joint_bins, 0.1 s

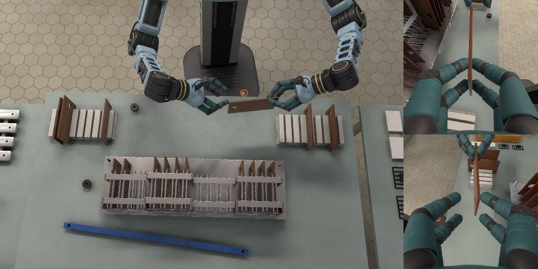R joints 48 25 -16 88 90 -99 41, 526 -107 249, 0 82 -57, 100 -1 -1, 26, tips 19 -21 131, 19 21 131, -19 21 131, -19 -21 131. L joints 56 33 -37 84 101 -83 38, 540 66 223, 0 -82 -58, -100 0 0, 0, tips 18 6 130, 19 -8 130, -19 -7 131, -19 7 130. Torso joints 712. Base. Camera 961 -208 1243, -31 3 -95, 11 99 -1

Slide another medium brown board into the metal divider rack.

127 125 126 127 125 132 128 58 128 128 128 128 128 128 128 128 128 128 128 128 128 128 128 128 128 128 128 0 128 128 128 128 128 128 128 128 128 128 128 128 128 128 128 128
